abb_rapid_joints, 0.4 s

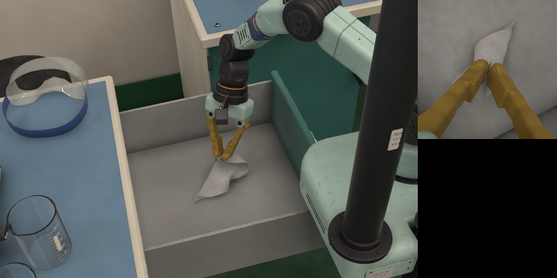R joints -35 57 81 27 50 -122, 294 260 91, -26 24 -93, 67 75 1, 2. Torso joints 580. Camera -449 408 889, 70 -11 -71, -23 -97 -7
MoveAbsJ [-35.0,57.1,80.8,27.1,50.0,-122.4], vmax, fine, tool0;
g_MoveTo 1.8;
Set_torso [579.5];

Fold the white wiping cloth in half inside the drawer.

MoveAbsJ [-33.6,59.0,79.5,27.6,49.9,-124.4], vmax, fine, tool0;
g_MoveTo 0.0;
